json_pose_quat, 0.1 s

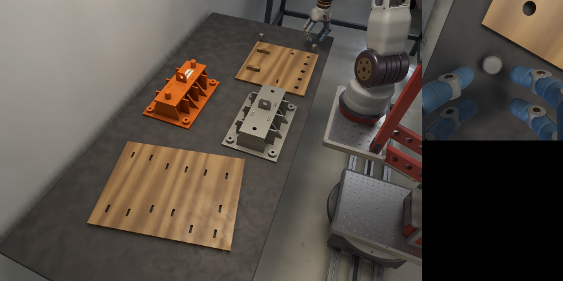R 555 -362 66, 0 0 -100, 86 51 0, 34, tips 19 -25 147, 18 25 147, -18 25 147, -18 -24 147. Base. Camera 462 1039 840, 27 -60 -75, -91 -41 0
{"arm": {"position": [0.555, -0.362, 0.066], "rotation": [0.001, -0.496, -0.868, -0.002], "gripper": 0.034, "thumb": [0.019, -0.025, 0.147], "index": [0.018, 0.025, 0.147], "middle": [-0.018, 0.025, 0.147], "ring": [-0.018, -0.024, 0.147]}, "base": [0.000, 0.000, 0.000]}

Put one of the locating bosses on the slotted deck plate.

{"arm": {"position": [0.555, -0.362, 0.064], "rotation": [0.000, -0.495, -0.869, 0.000], "thumb": [0.019, -0.024, 0.146], "index": [0.018, 0.025, 0.146], "middle": [-0.018, 0.024, 0.146], "ring": [-0.018, -0.024, 0.146]}}
